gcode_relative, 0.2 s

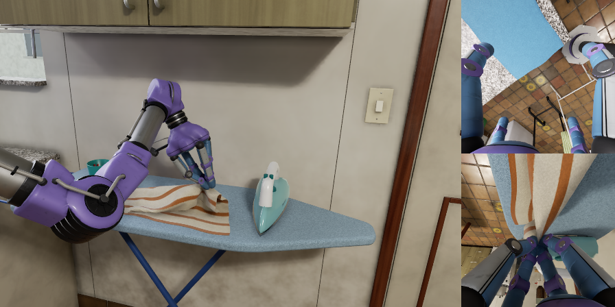R 557 -648 1001, -3 -48 -88, 70 -64 32, 0, tips 0 -11 182, 13 0 182, 1 7 182, -9 -1 183. L 444 406 1199, 0 0 -100, 0 -100 0, 195, tips 0 110 179, 110 0 179, 0 -110 179, -110 0 179. Camera -268 -807 1345, 95 11 -30, 13 -99 3

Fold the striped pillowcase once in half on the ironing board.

T1 G91 G1 X-17.4 Y4.0 Z-0.1 A-0.2 B-1.4 C0.3 S0.0
T2 G91 G1 X-0.1 Y0.1 Z0.0
